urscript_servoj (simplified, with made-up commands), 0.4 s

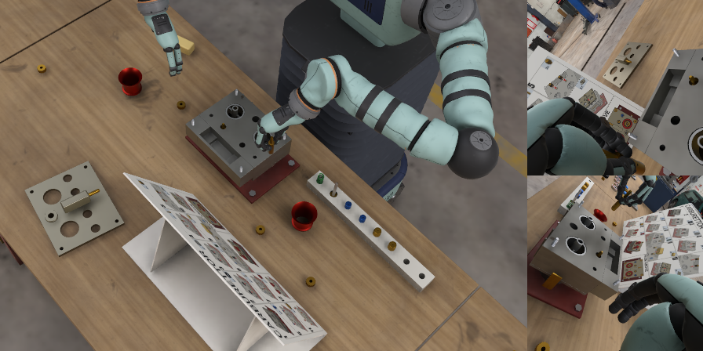R joints 58 66 -38 111 116 -79 5, 476 -172 966, -1 0 -100, 36 93 0, 54, tips 13 6 105, 18 73 105, 3 72 105. L joints 76 67 -59 130 83 -89 88, 462 132 976, 1 2 -100, -93 36 -1, 1, tips 13 -33 104, 18 -45 104, 3 -49 105. Torso joints 222. Base. Camera 1048 630 2143, -38 -33 -86, -73 68 6
right: servoj([1.0042, 1.1575, -0.6607, 1.9440, 2.0292, -1.3799, 0.0793])
right: rq_move(84)
right: set_thumb([0.013, 0.006, 0.105])
right: set_index([0.018, 0.073, 0.105])
right: set_middle([0.003, 0.072, 0.105])
left: servoj([1.3195, 1.1659, -1.0282, 2.2736, 1.4573, -1.5500, 1.5347])
left: rq_move(250)
left: set_thumb([0.013, -0.033, 0.104])
left: set_index([0.018, -0.045, 0.104])
left: set_middle([0.003, -0.049, 0.105])
set_torso([0.222])
set_base([0.000, 0.000, 0.0000])

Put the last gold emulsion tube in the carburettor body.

right: servoj([1.0033, 1.1580, -0.6600, 1.9455, 2.0292, -1.3787, 0.0796])
right: rq_move(83)
left: servoj([1.3984, 0.9581, -1.0885, 2.1633, 1.4213, -1.6186, 1.5987])
left: rq_move(255)
left: set_thumb([0.014, -0.046, 0.099])
left: set_index([0.017, -0.040, 0.102])
left: set_middle([0.004, -0.042, 0.101])
set_base([0.000, 0.000, -0.0005])
